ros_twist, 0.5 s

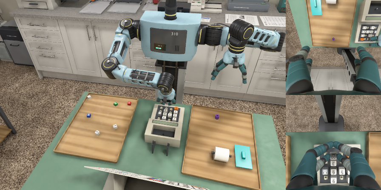R 326 40 79, -42 -1 -91, -1 100 0, 0, tips 19 -5 130, 19 6 130, -19 15 130, -19 -15 131. L 357 313 300, 0 0 -100, 0 -100 0, 112, tips 19 66 131, 19 -66 131, -19 -66 131, -19 66 131. Base. Camera 1225 159 909, -73 -20 -66, -24 97 -4

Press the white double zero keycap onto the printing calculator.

right_twist: {linear: {x: 0.000, y: -0.002, z: -0.004}, angular: {x: 0.00, y: 0.00, z: 0.00}}
right_gripper: {position: 0.000}
right_thumb: {thumb_x: 0.000, thumb_y: 0.000, thumb_z: 0.000}
right_index: {index_x: 0.000, index_y: 0.000, index_z: 0.000}
right_middle: {middle_x: 0.000, middle_y: 0.000, middle_z: 0.000}
right_ring: {ring_x: 0.000, ring_y: 0.000, ring_z: 0.000}
left_twist: {linear: {x: 0.000, y: 0.000, z: 0.000}, angular: {x: 0.00, y: 0.00, z: 0.00}}
left_gripper: {position: 0.112}
left_thumb: {thumb_x: 0.000, thumb_y: 0.000, thumb_z: 0.000}
left_index: {index_x: 0.000, index_y: 0.000, index_z: 0.000}
left_middle: {middle_x: 0.000, middle_y: 0.000, middle_z: 0.000}
left_ring: {ring_x: 0.000, ring_y: 0.000, ring_z: 0.000}
cmd_vel: {linear: {x: 0.000, y: 0.000}, angular: {z: 0.000}}
